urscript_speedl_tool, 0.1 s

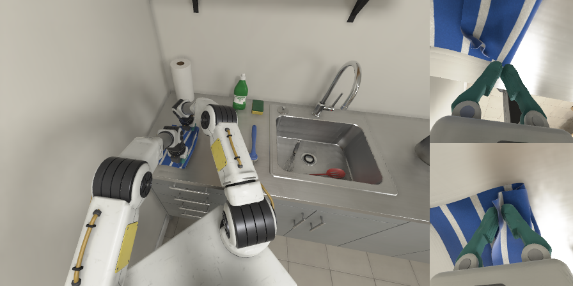R -126 719 662, 9 95 29, 98 -4 -19, 1. L -150 695 446, 1 100 9, 99 0 -17, 0. Camera 1658, 0 79 62, 100 0 0

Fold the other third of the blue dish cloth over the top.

speedl(in_tool([0.000, 0.000, 0.000, 0.00, 0.00, 0.00]), a=5) # right
rq_move(255) # right
speedl(in_tool([0.000, 0.000, 0.000, 0.00, 0.00, 0.00]), a=5) # left
rq_move(255) # left
